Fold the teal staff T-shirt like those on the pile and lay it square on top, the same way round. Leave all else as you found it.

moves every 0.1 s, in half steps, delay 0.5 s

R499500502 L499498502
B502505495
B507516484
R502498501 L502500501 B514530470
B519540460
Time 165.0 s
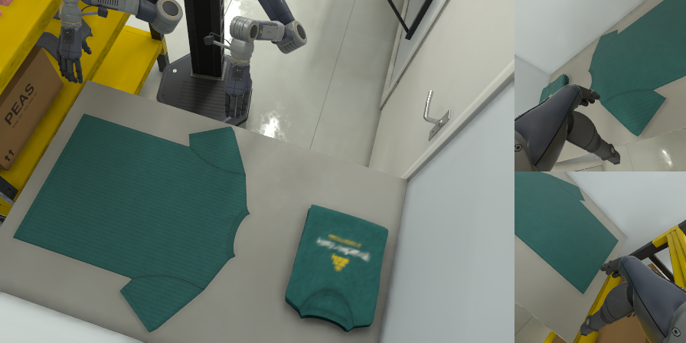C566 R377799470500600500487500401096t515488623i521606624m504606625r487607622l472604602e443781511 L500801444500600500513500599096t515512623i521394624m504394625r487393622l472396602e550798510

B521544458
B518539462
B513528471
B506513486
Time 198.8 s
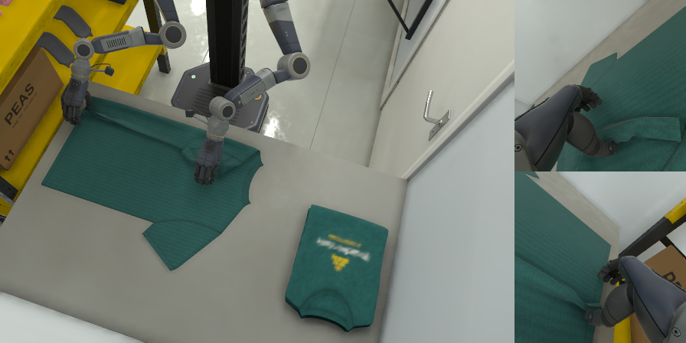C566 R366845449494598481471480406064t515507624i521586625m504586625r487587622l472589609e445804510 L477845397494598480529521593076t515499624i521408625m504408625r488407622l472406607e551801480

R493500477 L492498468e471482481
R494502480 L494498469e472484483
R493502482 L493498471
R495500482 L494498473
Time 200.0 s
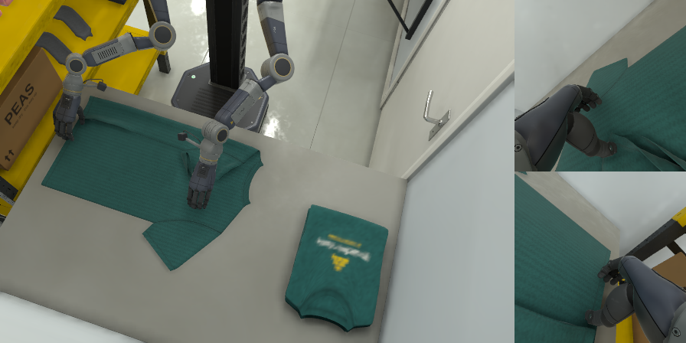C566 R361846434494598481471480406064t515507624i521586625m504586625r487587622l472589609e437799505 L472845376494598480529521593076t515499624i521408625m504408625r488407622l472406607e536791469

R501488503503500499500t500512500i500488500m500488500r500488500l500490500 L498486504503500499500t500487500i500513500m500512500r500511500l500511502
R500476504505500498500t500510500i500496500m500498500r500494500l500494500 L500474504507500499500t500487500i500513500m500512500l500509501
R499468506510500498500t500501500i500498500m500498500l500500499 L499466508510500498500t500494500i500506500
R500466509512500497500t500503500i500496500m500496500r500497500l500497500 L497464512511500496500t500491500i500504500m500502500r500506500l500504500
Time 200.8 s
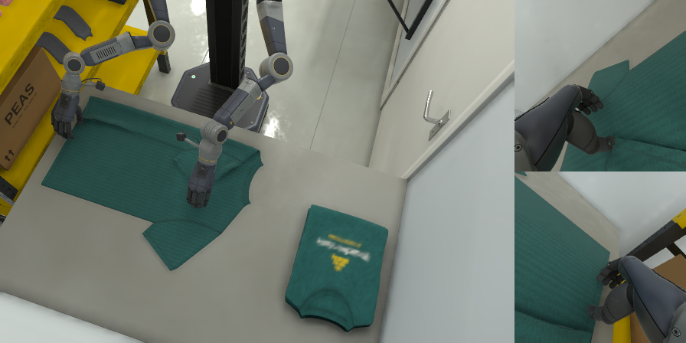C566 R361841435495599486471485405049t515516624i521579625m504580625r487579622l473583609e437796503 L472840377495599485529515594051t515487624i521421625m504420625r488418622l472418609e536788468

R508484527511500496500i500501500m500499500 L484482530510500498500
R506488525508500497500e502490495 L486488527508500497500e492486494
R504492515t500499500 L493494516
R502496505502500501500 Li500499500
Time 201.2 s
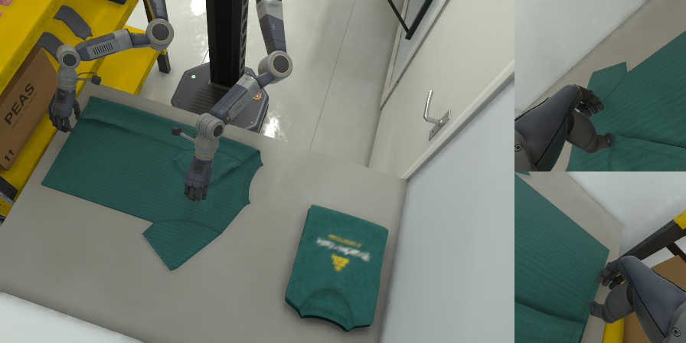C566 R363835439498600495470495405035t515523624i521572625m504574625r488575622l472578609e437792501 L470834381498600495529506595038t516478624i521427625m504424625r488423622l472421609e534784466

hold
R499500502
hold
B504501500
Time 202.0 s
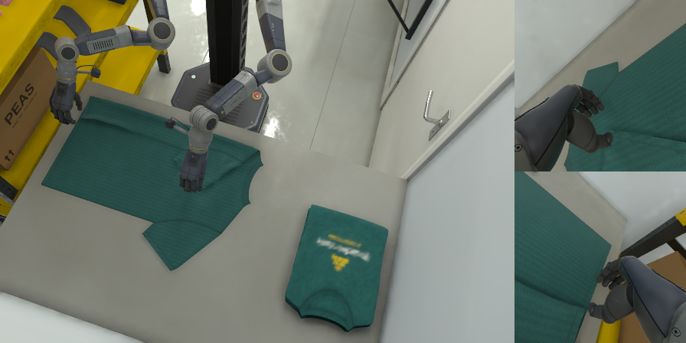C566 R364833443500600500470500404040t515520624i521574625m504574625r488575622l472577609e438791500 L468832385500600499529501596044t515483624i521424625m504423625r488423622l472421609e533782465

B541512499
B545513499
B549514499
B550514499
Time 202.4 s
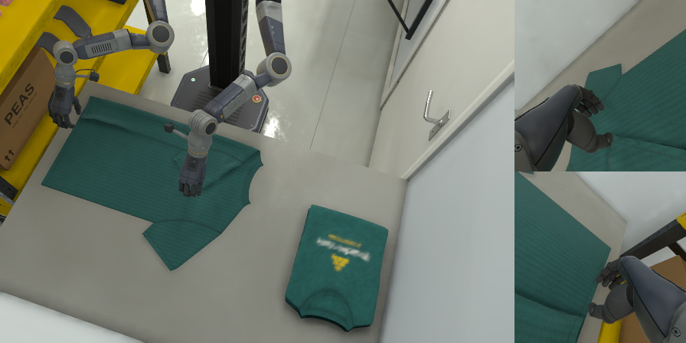C566 R363833433500600500470500405040t515520624i521574625m504574625r488575622l472577609e437791492 L467832375500600499530501596044t515483624i521424625m504423625r488423622l472421609e533782456

B550514499
B549514499
B546514499
B542512500
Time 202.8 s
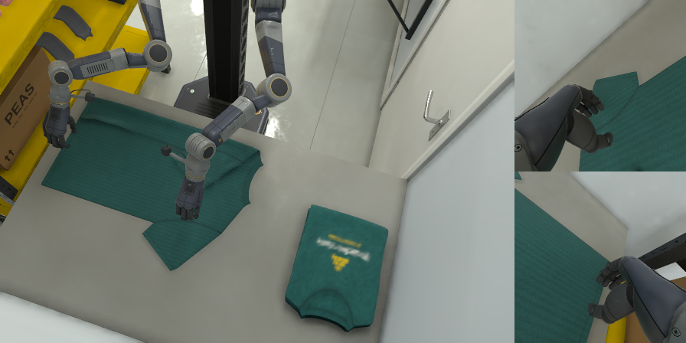C566 R363833415500600500470500405040t515520624i521574625m504574625r488575622l472577609e437791471 L466831356500600499530501595044t515483624i521424625m504423625r488423622l472421609e532782436

B536510500
B529508499
B522507499
B514504500
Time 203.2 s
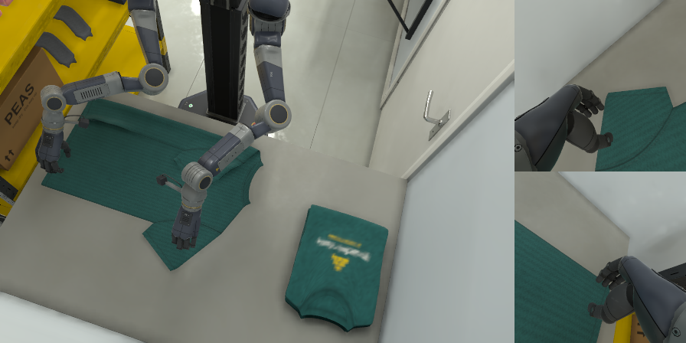C566 R362833392500600501470500405040t515520624i521574625m504574625r488575622l472577609e436791449 L465832334500600500530500595044t515483624i521424625m504423625r488423622l472421609e532782413

hold
hold
hold
hold
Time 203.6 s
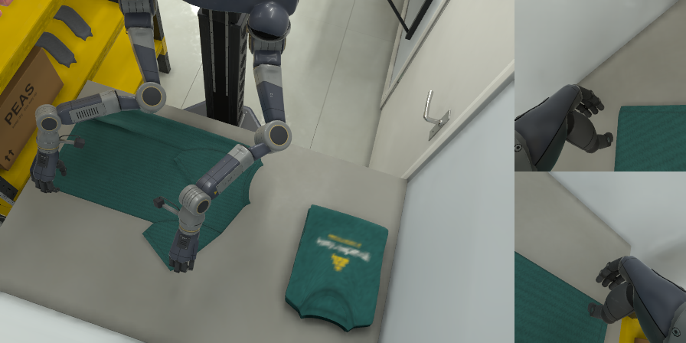C566 R361833379500600501470500405040t515520624i521574625m504574625r488575622l472577609e436791435 L464832320500600500530500595044t515483624i521424625m504423625r488423622l472421609e532782399

hold
hold
hold
hold
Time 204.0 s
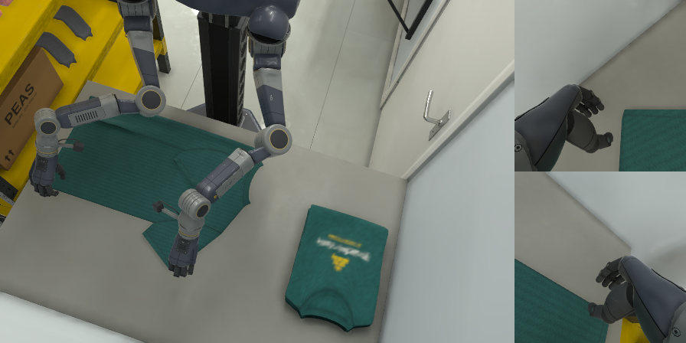C566 R361833378500600500470500405040t515520624i521574625m504574625r488575622l472577609e436791434 L465831319500600499530501595044t515483624i521424625m504423625r488423622l472421609e532782398

hold
hold
R491502511 L495504506
R482504521 L489510510
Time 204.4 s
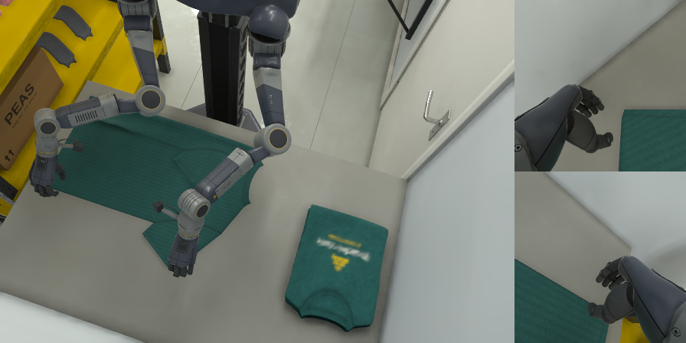C566 R361833377500600501470500405040t515520624i521574625m504574625r488575622l472577609e436791434 L464832318500600499530500595044t515483624i521424625m504423625r488423622l472421609e531782398

R475508526 L485516515
R474512530 L484518517
R473516532 L484522517
R474520530 L486524516
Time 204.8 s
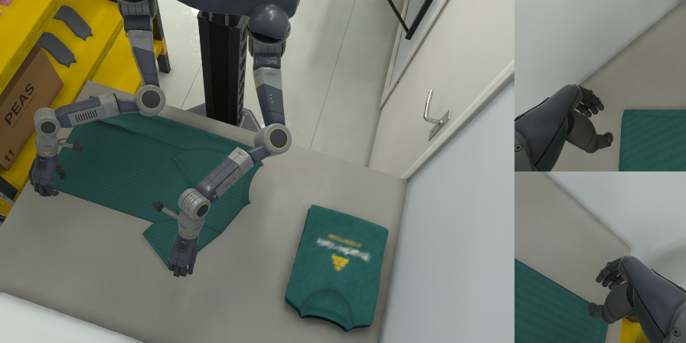C566 R360833378500600500470500405040t515520624i521574625m504574625r488575622l472577609e435791434 L464832319500600499530501595044t515483624i521424625m504423625r488423622l472421609e531782398

R475522526 L487528514
R479526522 L489528510
R485528519e486506502 L492530508
R489528515 L495528506
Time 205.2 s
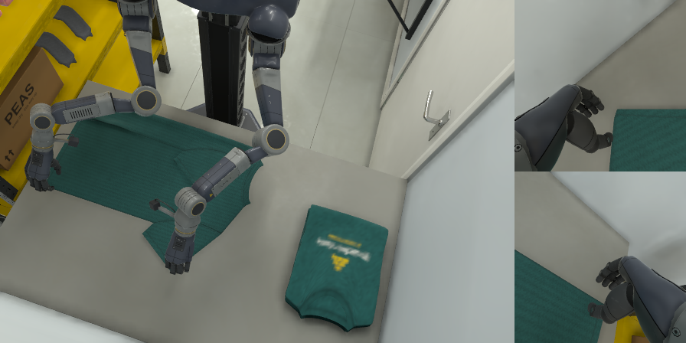C566 R355836384500600500470500405040t515520624i521574625m504574625r488575622l472577609e432793434 L461836322500600499530501595044t515483624i521424625m504423625r488423622l472421609e529784398

R494528508498500499500 L498528505
R495528506 L499526506
R497526507 L500522504
R500524504 L501518503
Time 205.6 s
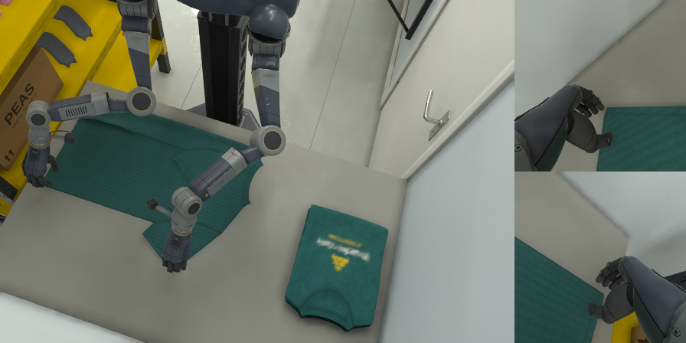C566 R349843389500600500470500405040t515520624i521574625m504574625r488575622l472577609e428795435 L458844324500600499530500595044t515483624i521424625m504423625r488423622l472421609e527787400

R501514503
L501502503
hold
Rt500499500
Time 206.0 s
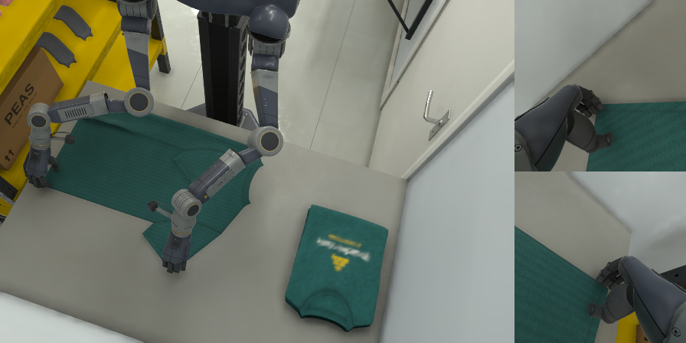C566 R348848390500600500470500405040t515520624i521574625m504574625r488575622l472577609e427798437 L457849324500600499530500595044t515483624i521424625m504423625r488423622l472421609e526790401

Rt500501500i500498500m500498500r500498500l500498500 Lt500498500i500502500m500502500r500502500l500502500
R501504503t500507499i500497500m500499500r500494500l500494500 L501504503t501492499i500503500r500505500l500505500
R502504505t501516497i500493499m500497499r500495500 L502504505t501483497i500508499m500504499
R502506505t502528492i500487497m500494498r500496500 L503504508t503472492i500514497m500507498r500504500l500504500
R503506503t503530489i499484496m500491498r500497500l500497500 L504506506t503470490i500517496m500509498r500504500l500504500
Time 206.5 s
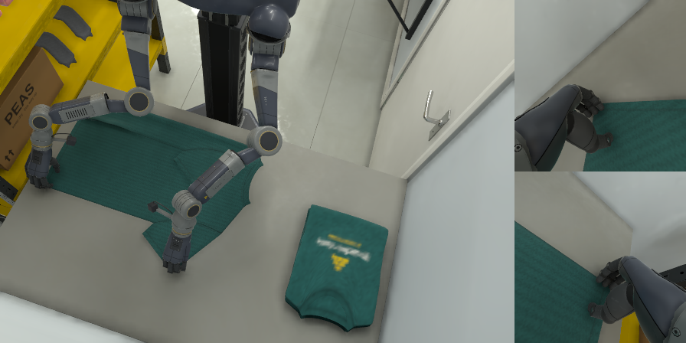C566 R348850390500600500470500405039t515520624i521574625m504574625r488575622l472577609e426798437 L457850324500600499530501595044t515483624i521424625m504424625r488423622l472422609e526790401

R502504505t502522492i499487497m500491499r500496500l500496500 L504504506t502480493i500513497m500508499r500505500l500505500
R503502508t501509497m500494500r500495500l500495500 L503500508t500494499i500506499m500506500r500506500l500506500
R503502508t500504499m500496500r500495500l500495500 L503500508t499502502i500503500m500503501r500506500l501506500
R501502507t500501500i500493499r500495500l500495500 L501502507t499505503i500503500r500506500l501506500
R501502507t500499501i500494499m500498500r500496500l500496500 L501502507t499508504i500501501m500500501
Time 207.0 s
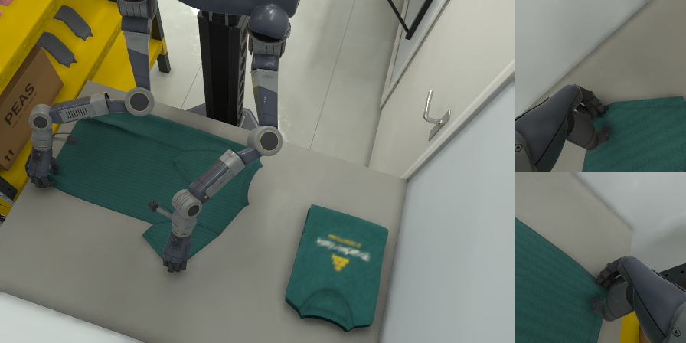C566 R349850391500600500470500405011t517540619i521564623m504568623r488569622l472571609e427799438 L458850325500600499530501595014t517461619i521435623m504430623r488429622l472427609e526791401

R501502507t500500501m500498500l500497500 L503502508503500499500t499507503r500503499l500503500e500492496
R503502508r500498500l500498500 L503502508i500499501m500500501r500502499e501494498
Rt500504499i500493498m500497500l500498500 L503502508t500502501m500501501r500502500l500502500
R501502507t501511496i500490497m501496499 L503504508t501495499i500503500m500502500
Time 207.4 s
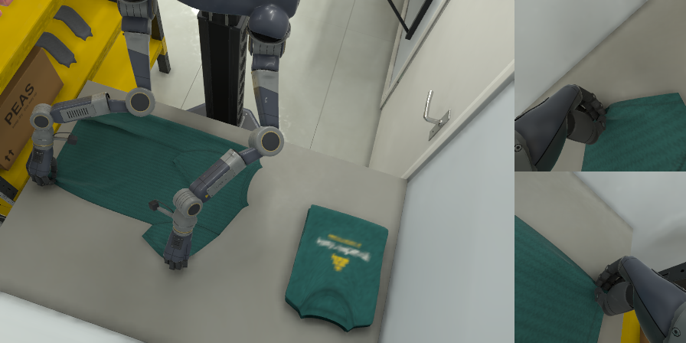C566 R349850391500600499470499405000t517547618i520561623m504562623r488563622l472565609e427799438 L458850326500600499530501595000t517454618i521440623m504437623r488436622l472434609e527791402

R503504508t502515494i500487496m501494499r500499500 L504504506t501491497i500505499m500503499
R503504508t502518491i500485495m500493498r500498500l500499500 L503504508t502484493i499509497m500505498r500502500l500501500
R503504508t502519490i500483494l500498500 L503502508t502482492i499510496m500506498l500502500
Rt502520489i499482493m500492497r500497500l500497500 L503502508t503479490i499513495m500506498
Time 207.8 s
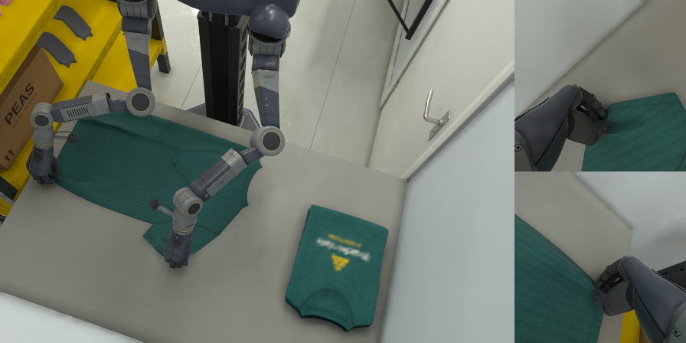C566 R349850392500600499470499405000t517545619i520560624m504561623r488559622l472561609e428800438 L458850327500600500530500595007t516461621i521440624m504437624r488440621l473438609e528791401

R504504506t502521489m501492497 L504502506t503479489i500515495m500505499r500502500
R503504508i498481493r500498500 L504504506t503479488i500516494m500505499l500502500
R503504508m501492497l501499500 L503504508t504479489i499517494r500502500
Rt503521488i500480492r500499500l501499500 Lt504479489i498517493m500506498r500502500l500502500
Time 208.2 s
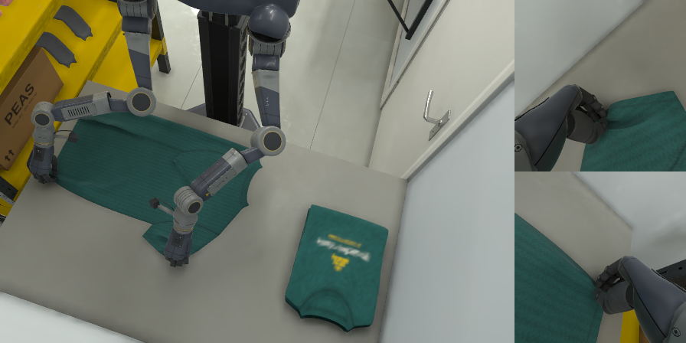C566 R349850393500600499469499405000t517547620i521560625m504558624r488557622l472559609e428800438 L458850328500600500530500595000t516455620i521442624m504443622r488442622l473440609e529791402

Rt503522488m500491496r500499500l500498500 Lr500502500l500502500
Ri500480492r500499500 Lt504479489i498518493m501507498r500502500l500502500
Rr500499500 Lr500502500l500502500
Rt502522488i498479492r500499500 Lt504479488
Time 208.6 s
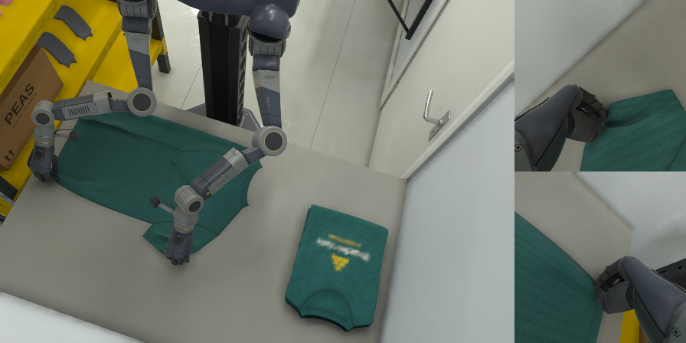C566 R350850394500600499470499405000t516547620i519560625m504558624r488555622l472557609e428800439 L459850329500600500530500595000t515452619i522443624m504444623r488444622l472442609e530792402

Lt505478488i497518492m500508497r500502500l500502500
R501506503m501492497r500499500
Rt502523487l500499500 Li499519492
Lt507478488m502509496
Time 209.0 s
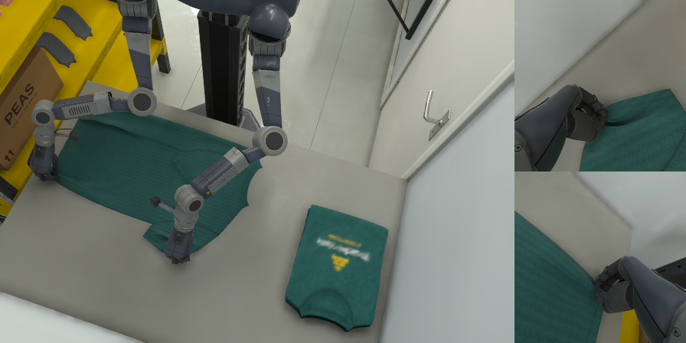C566 R350850394500600499469499405000t518548620i522560625m504556624r488554622l472555609e428800439 L459850329500600500530500595000t515451620i522444625m504444624r488447622l472445609e530792402

Ri499479491m501492496 Lr500501500
Lt506477487l500501500
Lm500510495
R501504503 L500496504
R501498503 L500480504
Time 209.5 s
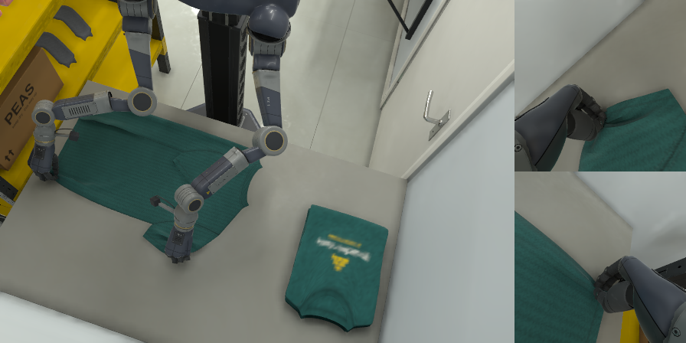C566 R350850394500600499470499405000t517547620i521560626m504556625r488553622l472555609e428800439 L459850329500600500530500595000t513451620i520444625m503444625r488448622l472447609e530792402

R501492503 L502462505i498519491
R500486504e501490494 L502452510r500501500
R502482505 L505448513
R504482506 L506448516
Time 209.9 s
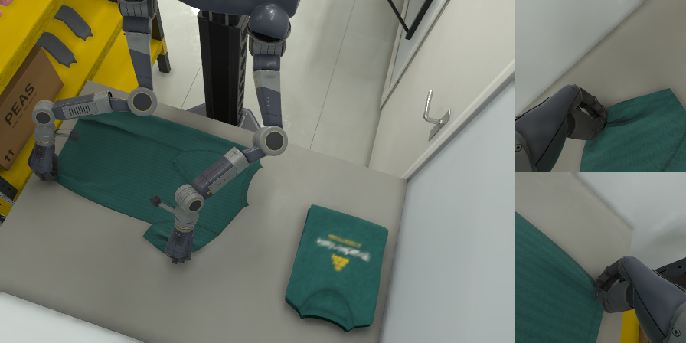C566 R350850394500600499470499405000t517547620i521560626m504556625r488552622l472554609e428800439 L459850329500600500530500595000t514450620i522444625m504443625r488449622l472448609e530791402

R502480505 L507446518e518478493
R501480507 L506444525500500500500m502511495
R502480510 L510444531497500501500
R504480511 L512442536
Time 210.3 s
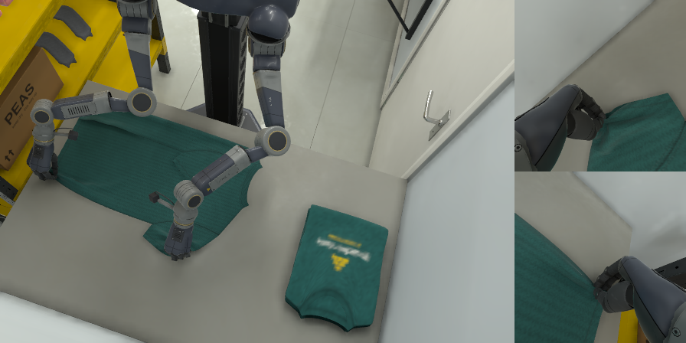C566 R350848395500600500470500405000t517547620i521560626m504556625r488552622l472554609e429799438 L459841331500600500530500595000t511450620i517444625m503443625r488450622l472448609e533789401

R505480513 L514444543497500501500
R504482515497500501500 L516448549496500500500
R505484518495500502500 L518452554496500500500e532492506
R506484520493500501500 L519454561495500502500e534492507
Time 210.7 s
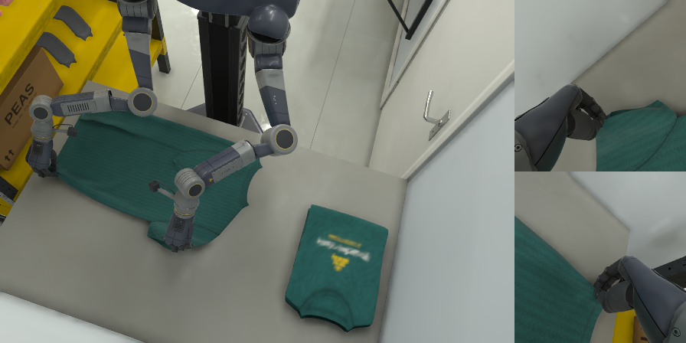C566 R350843396500600500470500405000t517547620i521560626m504556625r488552622l472554609e429798437 L461827336499600499530501595000t511450620i518444625m504443625r488450622l472448609e538786400

R507484523492498503500 L521460566495500502500e535500511
R508488526490500502500 L523468571495500502500e531506514
R508490526488500503500 L523476576493500501500e532508516
R508492526488500503500 L522484578493500501500e529512517
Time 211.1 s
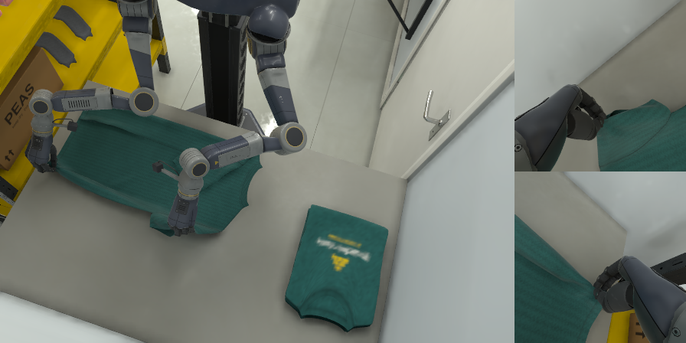C566 R351840399499600498470498405000t517547620i521560626m504556625r488552622l472554609e431798437 L464817345499600496530505595000t512450620i518444625m504443625r488450622l472448609e545784401

R508494527488500503500 L522494578492500503500e528516521
R508496526487500505500 L524502579495500502500
R508498527487500505500e512508508 L523510576495500502500
R508500527488500503500 L522520573493500501500
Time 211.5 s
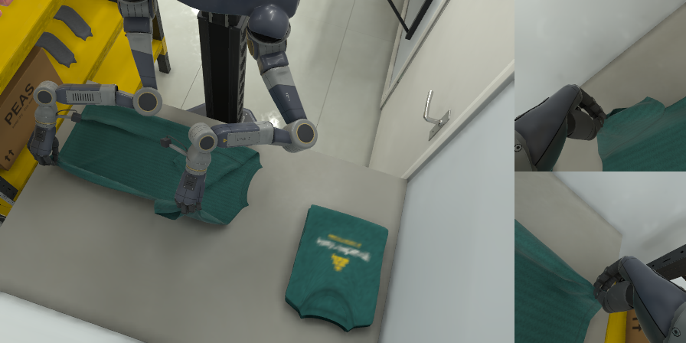C566 R353837403497599490470490405000t517547620i521560626m504556625r488552622l472554609e434800439 L469810361497599490530510595000t512450620i518444625m504443625r488450622l472448609e553785404

R508502526486500502500 L522528569493500501500
R508506526486500502500 L520532564495500502500e525524533
R506508525488500503500 L518538558495500502500e525520533
R506508525487500505500 L516542553495500502500
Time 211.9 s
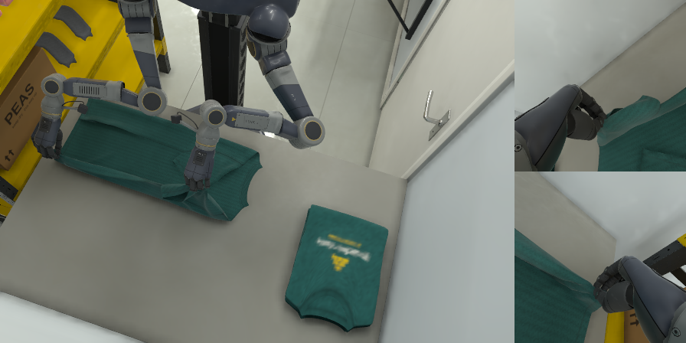C566 R354836409493598479471478407000t517547620i521560626m504556625r488552622l472554609e437802441 L475810379495599484529517594000t512450620i518444625m504443625r488450622l472448609e559790410

R505510522487500505500 L515542550496500500500
R506512520488500503500 L513542545496500500500
R505512518490500502500 L512544538496500500500
R506512516490500502500 L510546533
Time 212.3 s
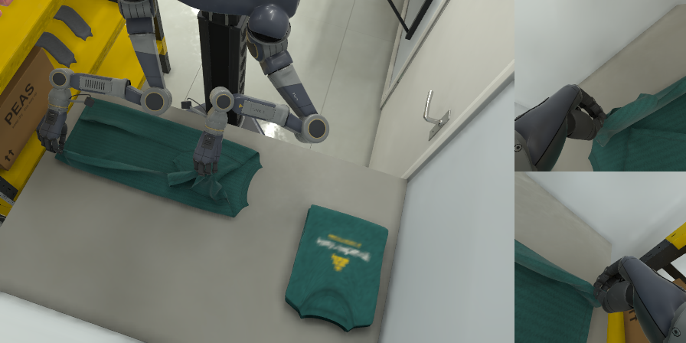C566 R356837413491595470471469409000t517547620i521560626m504556625r488552622l472554609e439805444 L478817391493598479529522593000t512450620i518444625m504443625r488450622l472448609e565796417

R504512515490500502500 L508544527497502501500
R502512514492500503500 L507542523
R503512512492500503500 L506542520497500501500e510496507
R503512512493500501500 L504540515e505498502
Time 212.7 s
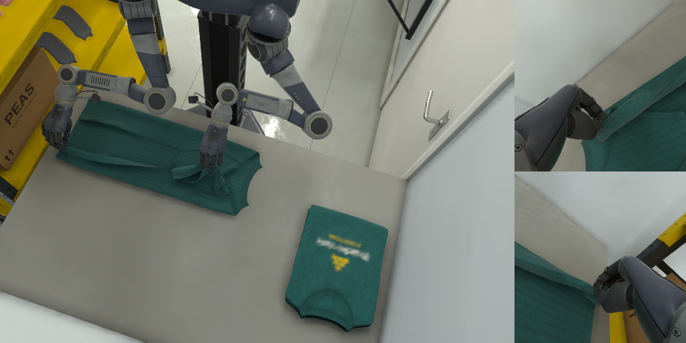C566 R357839417488592462472460413000t517547620i521560626m504556625r488552622l472554609e441808447 L481827400493597475529526592000t512450620i518444625m504443625r488450622l472448609e569800425

R502512510495500502500 L503536512497500501500e503500503
R502510510495500502500 L502532510
R501506507 L501522507
R500502504497500501500
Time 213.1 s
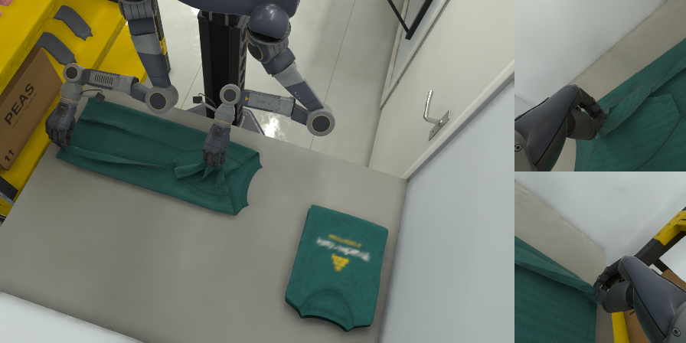C566 R358842420486589456473454416000t517547620i521560626m504556625r488552622l472554609e442809449 L483836405492596474529528592000t512450620i518444625m504443625r488450622l472448609e572799428

hold
hold
hold
hold
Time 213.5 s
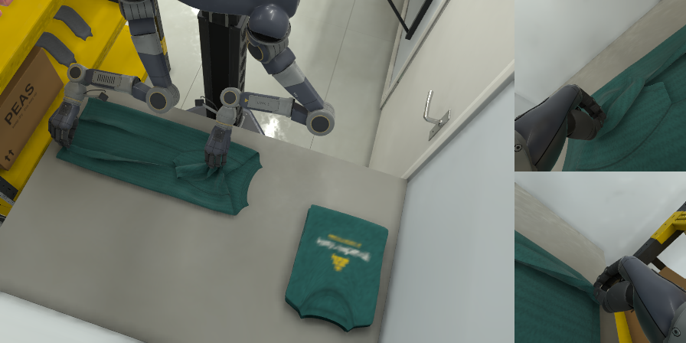C566 R358844421485587453474450417000t517547620i521560626m504556625r488552622l472554609e442810450 L483844407491596473529529591000t512450620i518444625m504443625r488450622l472448609e573800429

hold
L500500500
hold
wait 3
R502502505 L503500508
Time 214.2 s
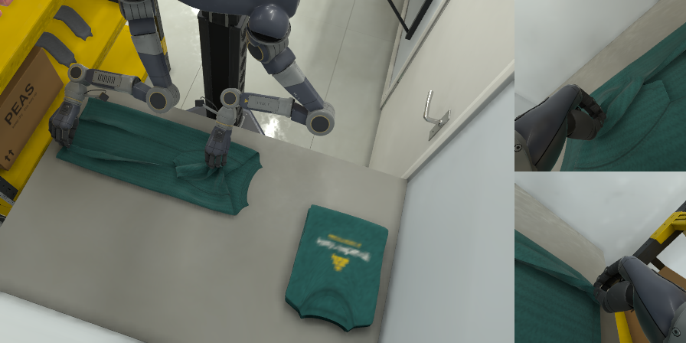C566 R358844421485586452474450418000t517547620i521560626m504556625r488552622l472554609e442810450 L483844407491596473529529591000t512450620i518444625m504443625r488450622l472448609e573800429

R504502511 L507502514
R503502512 L507502518
R503502512m500492496 L507500518t507478488m501511495r500499500
R502500510t501511494i500488495m500499498r499506501l499506501 L505498513t505491495i502511495m500503497r499492501l499493501
R501496507t499486502i500506499m500513500r499515501l499517501 L503496508t503517504i501493500m500489500r499479501l498484502
R502494505t498469504i500518500m500521501r500525500l501525500 L502494505t503533505i502479501m500482500r500475501l500476501
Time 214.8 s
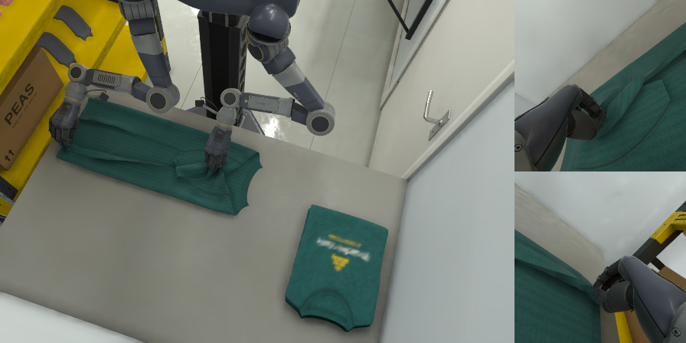C566 R359844422485586452474450418000t517547620i521560626m504556625r488552622l472554609e442811450 L484844408491596473529529591000t512450620i518444625m504443625r488450622l472448609e573799429

R502494505t498466504i500520500m500519501r501519499 L502494505t503537504i502477500m501484500r501484499
R502496505t499478502m500512501r501512499 L502494505m500487500r501491499
R501496507t499492500i500505500m500505500l500504499 L501494507t500509500r500494499l501493499
R501494507r500502500 L501494507t500501500i500499500m500497500
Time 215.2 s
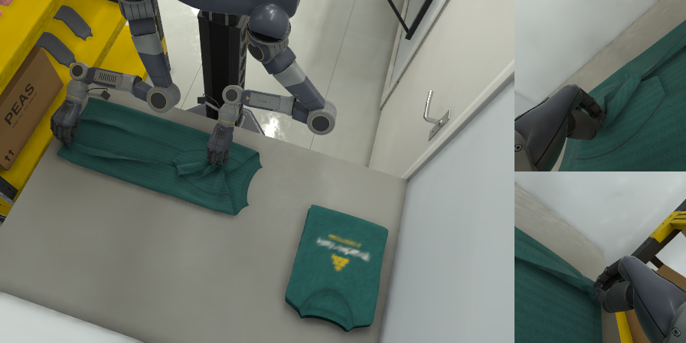C566 R359845424484586452474450418000t517547620i521560625m504557624r487556622l471558610e443811451 L485844410491596473529529591000t512450620i519443625m504442625r487445622l471444610e574799429

R502494505i500499500 L499494506
R502494505i500499500e496496494 L500494504
R502496505e495496496 L502494505
R501496507 L502494505
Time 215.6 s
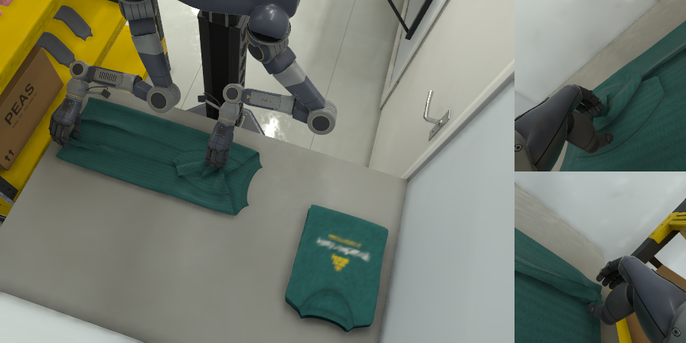C566 R359844425485586452474450418050t515514624i521580625m504579625r488579622l472581610e443811451 L486842411491596473529529591051t515487624i521420625m504421625r488422622l472421610e574799429

R499494506503500499500t500496500i500504500m500504500r500505500l500504500 L502492505t500504500i500496500m500496500r500496500l500496500
R499490502508500497500t500494500i500507500m500507500r500507500l501504500 L499486502505500498500t500510500i500490500m500490500r500490500l500491499
R498484499515500496500r500506500 L495480496511500496500
R498482495523500493500 L490476489515500496500
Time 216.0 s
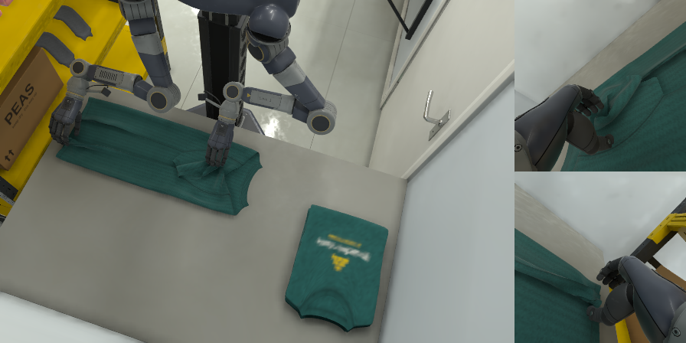C566 R360842426485586452474450418050t515514624i521579625m504579625r488579622l472582609e442811450 L486841412491596473529529591050t515486624i521421625m504421625r488420622l472418610e574799429

R497480492526500490500 L487476485518500495500l500499500
R496482489528500491500l500501500 L485482480518500493500
R495486487528500491500 L482486477518500493500
R496490485523500493500e486486483 L483492475516500494500
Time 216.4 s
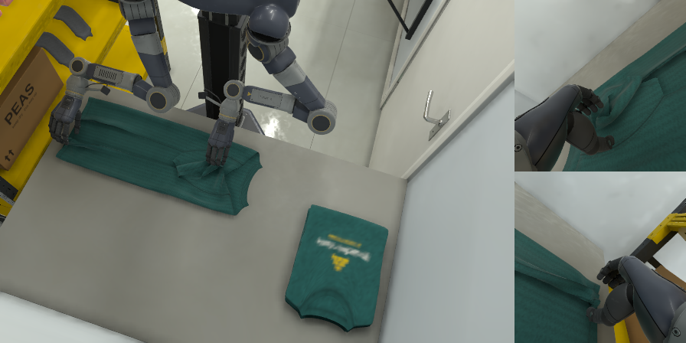C566 R360840426486590458473456415061t515509624i521585625m504585625r488586622l473586609e442811450 L486839412493597476529525592066t515494624i521412625m504412625r488411622l472410609e573800429

R495492487518500495500l500501500 L485494480512500497500
R499494493510500498500 L491496490
Rl500501500
R501498503500500500500l500501500
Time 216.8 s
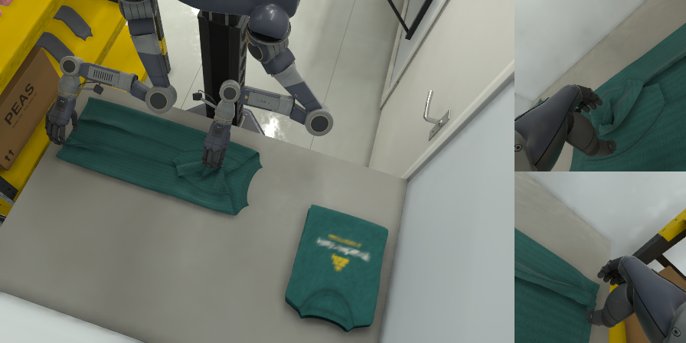C566 R359838425492597475471474408063t515508624i521586625m504586625r488586622l473586609e439810449 L483835409497599489530512595070t515496624i521411625m504411625r488410622l472410609e568804428

L501498503500500500500
hold
hold
R504500502504500500500 L495500491503500499500t500501500i500499500m500499500r500499500l500498499
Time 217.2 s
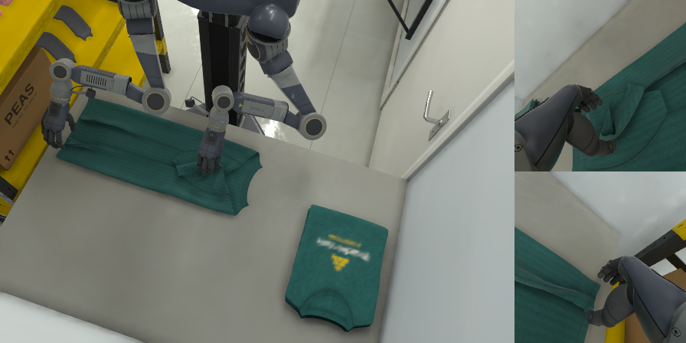C566 R359836423496599486470486406063t515508624i521586625m504586625r488586622l473588609e438808446 L480834405499600497530503595070t515496624i521411625m504411625r488410622l472410609e565805426

R506502501510500498500 L488500482505500498500
R507504499511500496500 L486500476510500498500
R507506499513500495500 L485500474510500498500
R506506501516500494500 L484502473511500496500
